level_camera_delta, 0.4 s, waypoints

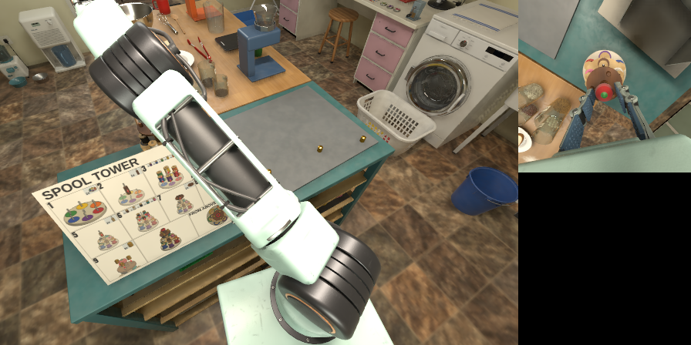R -341 470 568, 0 100 0, -17 0 -99, 46. Base. Head -18 54. Camera 696, 0 81 58, 100 0 0

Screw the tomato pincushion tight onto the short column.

R500499500500401500500 B500500500 E503499
